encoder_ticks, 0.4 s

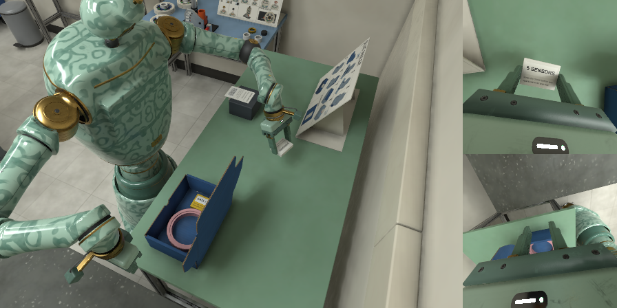R joints 67 78 -47 112 133 -127 -18, 424 -419 972, 1 0 -100, -100 -9 -1, 36. L joints 74 43 -67 102 88 -98 71, 574 198 889, 35 -9 -93, -23 -97 0, 69. Torso joints 275. Base. Camera 782 -504 1726, -32 54 -78, 86 51 -1
2805,2931,1518,3323,3558,600,1839,36,2888,2532,1283,3208,3049,935,2852,69,275,0,0,2048

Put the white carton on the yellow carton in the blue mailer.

2805,2931,1517,3324,3558,599,1840,36,2881,2586,1290,3354,3114,929,2761,65,275,0,0,2048
